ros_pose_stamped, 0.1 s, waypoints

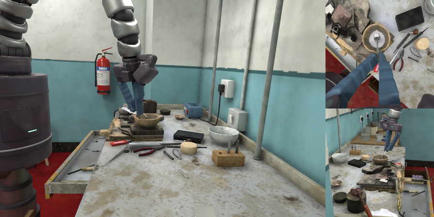R 423 306 121, -3 25 -97, 99 15 0, 8. Camera 982 -275 304, -59 78 -20, 79 61 5
pose: {position: {x: 0.4232, y: 0.3061, z: 0.1208}, orientation: {x: -0.647, y: -0.751, z: -0.086, w: 0.097}}
gripper: {position: 0.0075}

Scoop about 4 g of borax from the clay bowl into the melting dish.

pose: {position: {x: 0.4219, y: 0.3079, z: 0.1128}, orientation: {x: -0.642, y: -0.746, z: -0.116, w: 0.132}}
gripper: {position: 0.0000}
